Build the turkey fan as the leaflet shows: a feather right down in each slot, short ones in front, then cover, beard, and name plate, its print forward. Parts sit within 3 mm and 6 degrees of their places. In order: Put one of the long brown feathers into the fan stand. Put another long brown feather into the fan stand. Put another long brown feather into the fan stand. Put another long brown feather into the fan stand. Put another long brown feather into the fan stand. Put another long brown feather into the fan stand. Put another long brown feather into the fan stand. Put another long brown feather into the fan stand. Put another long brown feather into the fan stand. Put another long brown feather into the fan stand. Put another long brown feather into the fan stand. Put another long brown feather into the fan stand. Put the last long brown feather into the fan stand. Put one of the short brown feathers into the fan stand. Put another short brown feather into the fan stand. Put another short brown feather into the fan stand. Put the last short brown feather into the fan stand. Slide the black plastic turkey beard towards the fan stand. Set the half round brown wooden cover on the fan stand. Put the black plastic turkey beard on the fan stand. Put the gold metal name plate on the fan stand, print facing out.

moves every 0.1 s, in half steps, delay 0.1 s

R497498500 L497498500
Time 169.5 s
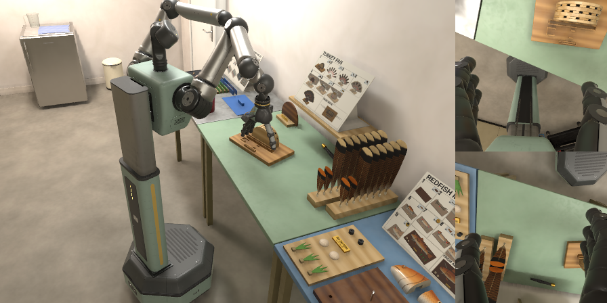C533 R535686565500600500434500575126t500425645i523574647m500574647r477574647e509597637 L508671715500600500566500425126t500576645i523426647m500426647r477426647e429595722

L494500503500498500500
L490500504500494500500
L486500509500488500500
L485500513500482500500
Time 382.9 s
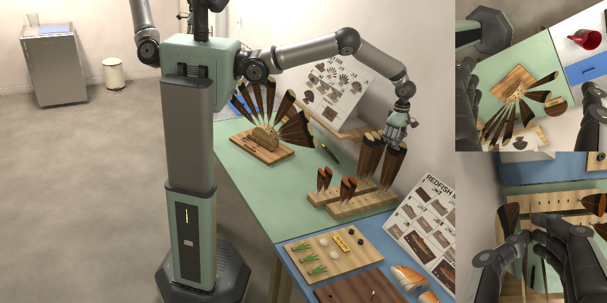C533 R679698580503599486407497464000t500493645i523509646m500508647r477508646e608592582 L459638737500600500515500599126t500576645i523426647m500426647r477426647e395560694

R499480499497502506500
R499476499496502507500
R499468499497502506500
R494460497499502504500
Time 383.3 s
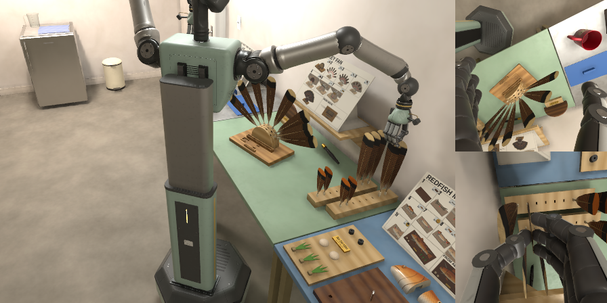C533 R680694580498599484406492466000t500493645i523509646m500508647r477508646e609592587 L459638737500600500515500599126t500576645i523426647m500426647r477426647e395560694

R480462495
R463470489
R443482484
R428490480
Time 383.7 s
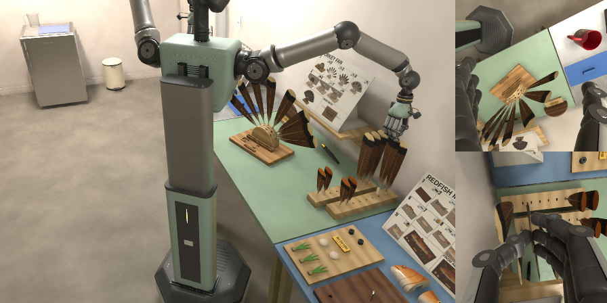C533 R676688579496599483406491466000t500493645i523509646m500508647r477508646e606587585 L459638737500600499515501599126t500576645i523426647m500426647r477426647e395560694

R419494480
R411494483
R408492497
R407492513
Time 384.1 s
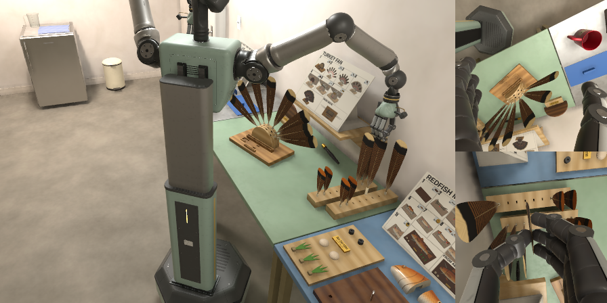C533 R660687575497599483406491466000t500493645i523509646m500508647r477508646e596577574 L459638737500600500515500599126t500576645i523426647m500426647r477426647e395560694

R414490534
R423490551
R429492562
R435494567
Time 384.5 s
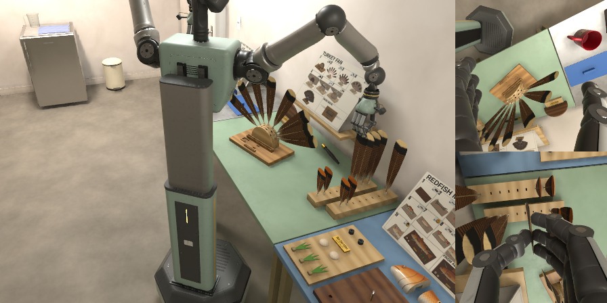C533 R641685582497599483406491466000t500493645i523509646m500508647r477508646e586570568 L459638737500600500515500599126t500576645i523426647m500426647r477426647e396560695

R439490569503498503500e494502492
R436488569504496504500t500507497i500495498m500494498r500497499e501518476
R436484566504496504500
R437482565507494504500e507520482
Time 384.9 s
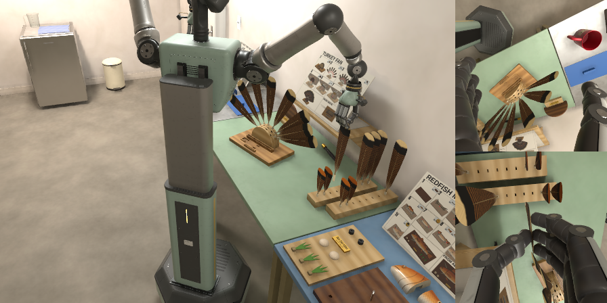C533 R626683599496599485407490464000t500493645i523508646m500508647r477508646e584571564 L459638737500600499515501599126t500576645i523426647m500426647r477426647e396560695

R439480566509492506500e511530477
R439478566510490507500
R439476566510488507500
R439474566510488507500
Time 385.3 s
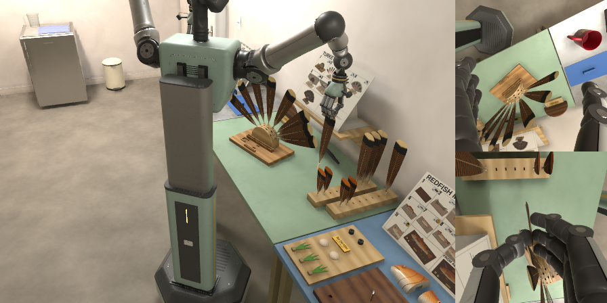C533 R613679614493599490410490457000t500493645i523508646m500508647r477508646e585575561 L459638737500600500515500599126t500576645i523426647m500426647r477426647e396560695

R437474567511488508500
R439474566513488507500
R439474563513488507500
R437474565513486510500
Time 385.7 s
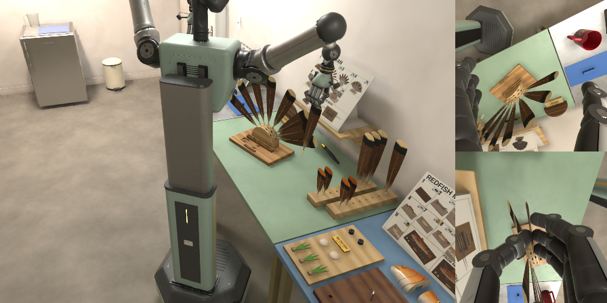C533 R602674627490599497414489450000t500493645i523508646m500508647r477508646e587576562 L459638737500600499515500599126t500576645i523426647m500426647r477426647e396560695

R440474565513486510500
R443478564514488508500
R454490561517490511500
R471506556521492515500
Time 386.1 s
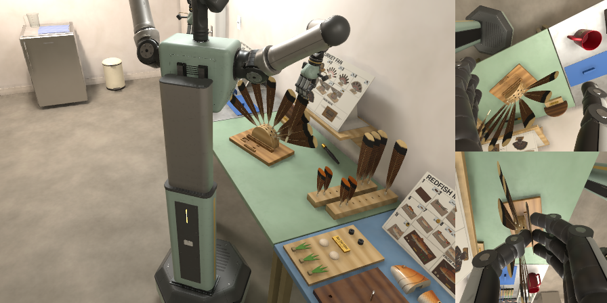C533 R588669643483598506421490440000t500493645i523508646m500508647r477508646e593581565 L459638737500600500515500599126t500576645i523426647m500426647r477426647e396560694

R492522540523496517500
R509530525521498515500
R514534520517500514500
R514536520514500511500
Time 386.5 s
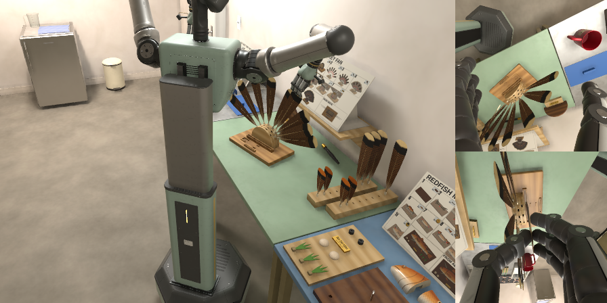C533 R587674652471594520424490436000t500493645i523508646m500508647r477508646e597589564 L459638737500600500515500599126t500576645i523426647m500426647r477426647e395560694

R509534520510500507500
R506528517506502503500
R503520514504502501500
R502512507
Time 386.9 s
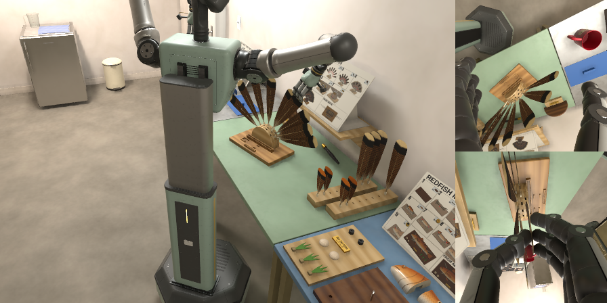C533 R590680656466591525424490435000t500493645i523508646m500508647r477508646e600593565 L459638737500600500515500599126t500576645i523426647m500426647r477426647e396560694

R499504501
hold
hold
hold
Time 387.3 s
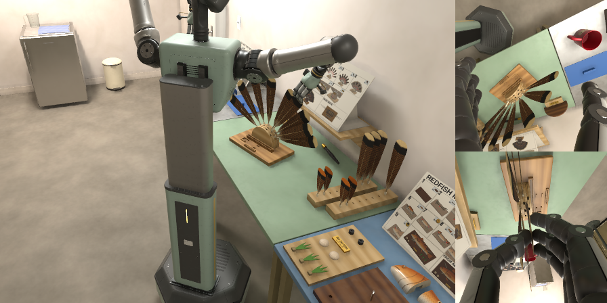C533 R590682657466590526424491435000t500493645i523508646m500508647r477508646e601594566 L459638737500600500515500599126t500576645i523426647m500426647r477426647e395560694

R497500500
R497500500501500499500
R497500500
R497500500501500499500
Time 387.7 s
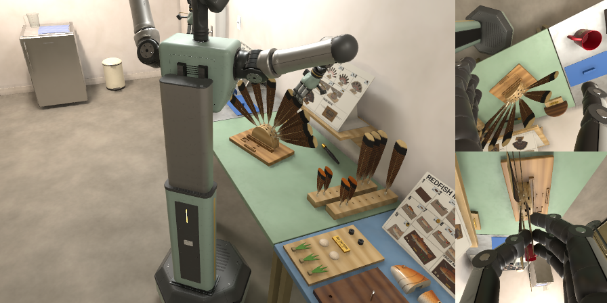C533 R590682658467590527424491435000t500493645i523508646m500508647r477508646e601594566 L459638737500600499515500599126t500576645i523426647m500426647r477426647e396560694

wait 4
R497498497
R497500497
R496504499
R493506502
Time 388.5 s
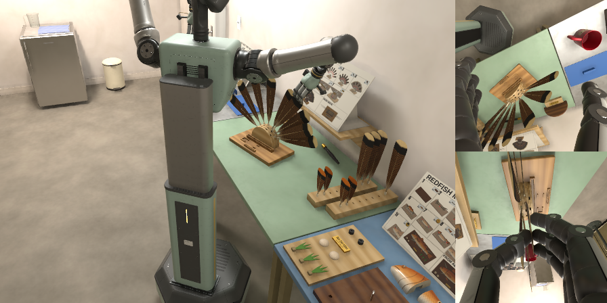C533 R590683658467590527424492435000t500493645i523508646m500508647r477508646e601594566 L459638737500600500515500599126t500576645i523426647m500426647r477426647e396560694

R493506502
R494504503
R494504503
R493506502
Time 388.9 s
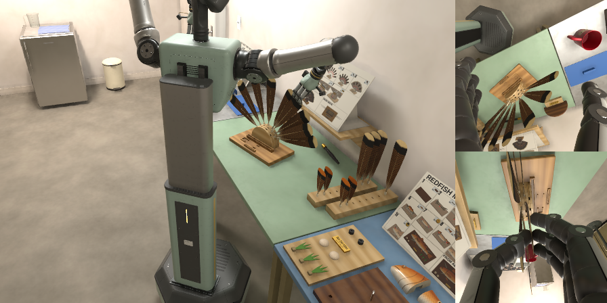C533 R590684659467590527424492435000t500493645i523508646m500508647r477508646e602595567 L459638737500600500515500599126t500576645i523426647m500426647r477426647e396560694

R493506502
R493506502
R494504503
R494506503t500506497i500496498m500494496
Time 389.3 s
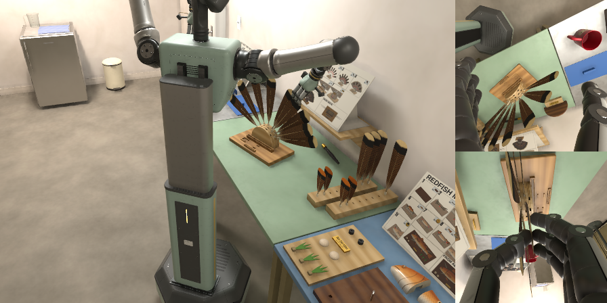C533 R589686660467590527424492435000t500493645i523508646m500508647r477508646e603596568 L459638737500600500515500599126t500576645i523426647m500426647r477426647e396560694

R496506501
R494504500
R493504502
R493506502
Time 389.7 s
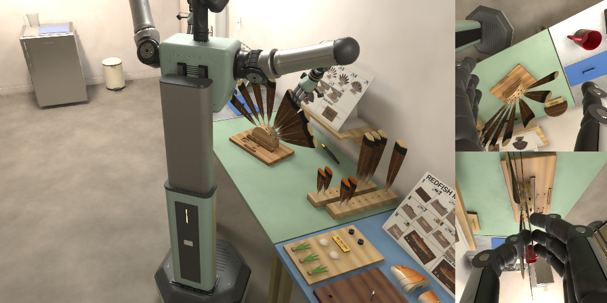C533 R589688660467590527424492435000t500493645i523508646m500508646r477508646e604597568 L459638737500600500515500599126t500576645i523426647m500426647r477426647e396560694

R494506503
R494506503
R494504503
R494504500
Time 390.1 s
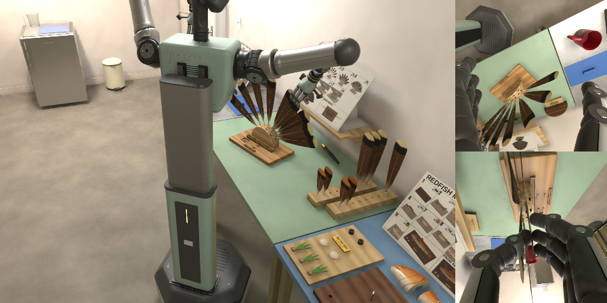C533 R588689661467590527424492435000t500493645i523507646m500508646r477508646e605599570 L459638737500600500515500599126t500576645i523426647m500426647r477426647e396560694

hold
R496498499
hold
hold
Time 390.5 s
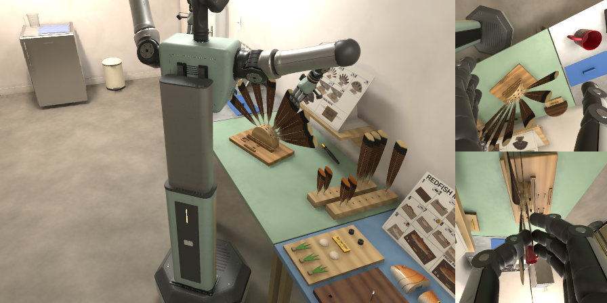C533 R588690661467590527424492435000t500493645i523507646m500508645r477508646e605599570 L459638737500600500515500599126t500576645i523426647m500426647r477426647e396560694

Ri500497499m500495499r500496499
hold
hold
Rt500506498r500496498
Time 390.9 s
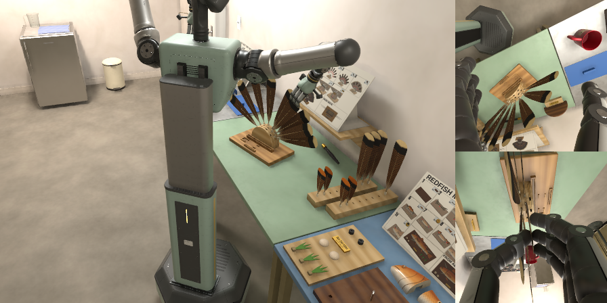C533 R588689661467590527424492435000t500493645i523508646m500508646r477508646e605599570 L459638737500600499515500599126t500576645i523426647m500426647r477426647e396560694

Rt500503499i500499499m500497499r500498499
Rt500500499i500500499m500501500r500501500
Rt500499500i500501500
Rm500501500r500501500
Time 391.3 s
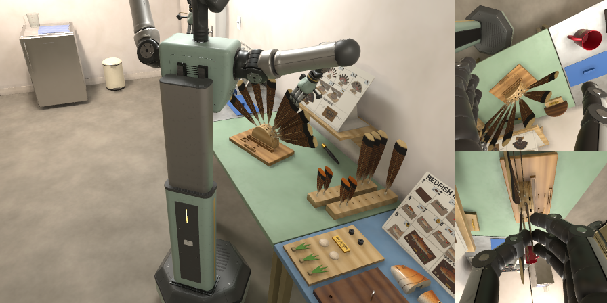C533 R588689661467590527424492435000t500492645i523509646m500509646r477509646e605599570 L459638737500600500515500599126t500576645i523426647m500426647r477426647e396560694

Rt500499500i500501500m500501500r500501500
Rt500498500i500502500m500502500r500502500
Rt500493500i500505500m500505500r500505500
Rt500490500i500509501m500509500r500509500
R497498497m500507500r500507500
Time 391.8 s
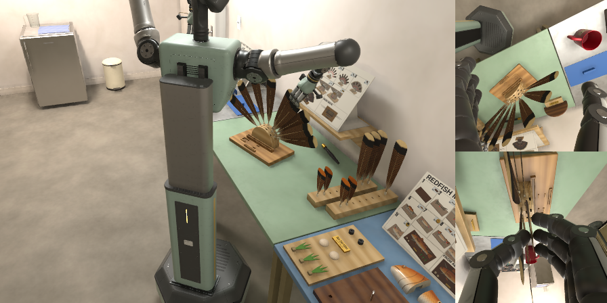C533 R588690661467590527424492435006t500488645i523512646m500512646r477512646e605599570 L459638737500600500515500599126t500576645i523426647m500426647r477426647e396560694

Ri500504500r500504500
hold
hold
Ri500501500
hold
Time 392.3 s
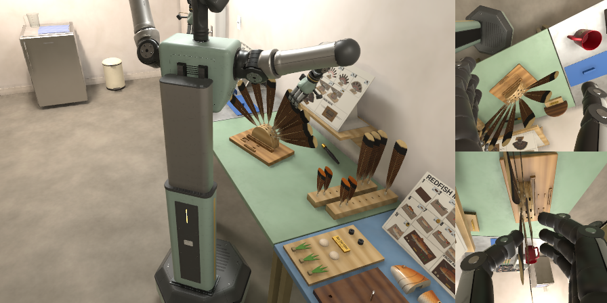C533 R588690661467590527424492435019t500481645i523518646m500518647r477518646e605599570 L459638737500600500515500599126t500576645i523426647m500426647r477426647e396560694

hold
R500488494
R504476493
R510466487
R515460481499500499500
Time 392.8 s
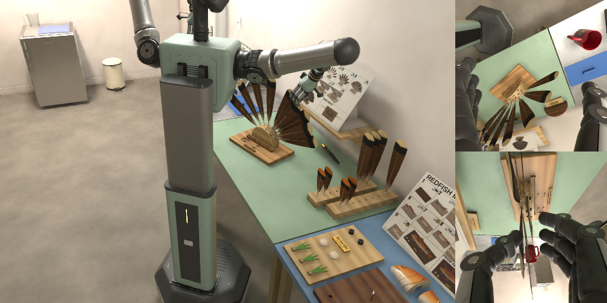C533 R589685660467590527424492435019t500481645i523518646m500518647r477518646e603596568 L459638737500600499515500599126t500576645i523426647m500426647r477426647e395560694

R532464470497502497500
R550472460494504494500
R566482450493506493500
R574490441490506493500
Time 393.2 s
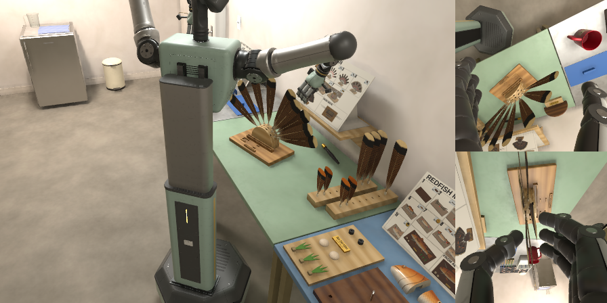C533 R598680654470592525423492437019t500481645i523518646m500518647r477518646e599591565 L459638737500600500515500599126t500576645i523426647m500426647r477426647e395560694

R577492438489506492500
R580494438489508492500i500499500m500499500
R580494438489508492500
R578494437487508490500
